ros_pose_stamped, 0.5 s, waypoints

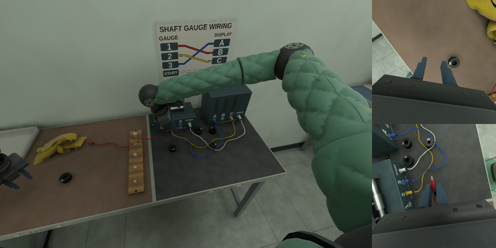R 679 -84 185, -2 -42 -91, -100 6 0, 12. L 571 539 133, 9 10 -99, 76 -65 0, 35. Base. Camera 143 -13 737, 70 -16 -70, -22 -98 0
right_pose: {position: {x: 0.6795, y: -0.0844, z: 0.1852}, orientation: {x: 0.670, y: -0.711, z: 0.148, w: 0.156}}
right_gripper: {position: 0.0123}
left_pose: {position: {x: 0.5714, y: 0.5387, z: 0.1327}, orientation: {x: -0.906, y: -0.417, z: -0.063, w: 0.027}}
left_gripper: {position: 0.0355}
base: {forward: 0.0000, left: 0.0000, turn_left: 0.000}

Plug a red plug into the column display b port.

right_pose: {position: {x: 0.6473, y: -0.1113, z: 0.1940}, orientation: {x: 0.673, y: -0.707, z: 0.149, w: 0.156}}
right_gripper: {position: 0.0000}
left_pose: {position: {x: 0.5712, y: 0.5390, z: 0.1326}, orientation: {x: -0.906, y: -0.417, z: -0.063, w: 0.027}}
base: {forward: 0.0001, left: 0.0000, turn_left: 0.000}
